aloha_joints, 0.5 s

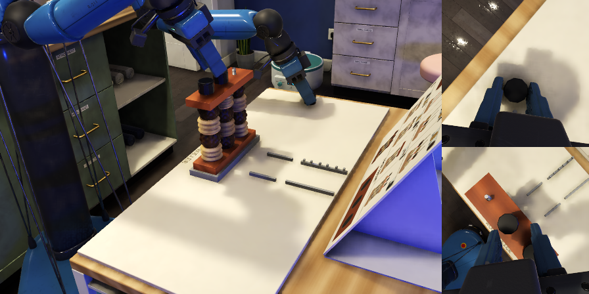R joints -24 38 80 20 -99 -44, 610 106 233, 12 43 -90, 97 -26 1, 41. L joints 22 17 76 -11 -67 25, 581 463 29, 33 33 -88, 71 -71 0, 34. Torso joints 780. Base. Camera 1271 -483 559, -64 58 -50, 70 71 -7
[0.386, 0.300, 1.321, -0.198, -1.176, 0.435, 0.36, -0.421, 0.660, 1.390, 0.353, -1.728, -0.776, 0.43, 0.780, 0.000, 0.000, 0.000]

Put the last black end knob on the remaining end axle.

[0.387, 0.298, 1.325, -0.196, -1.178, 0.434, 0.00, -0.256, 0.677, 1.401, 0.412, -1.810, -0.905, 0.43, 0.780, 0.000, 0.000, 0.000]
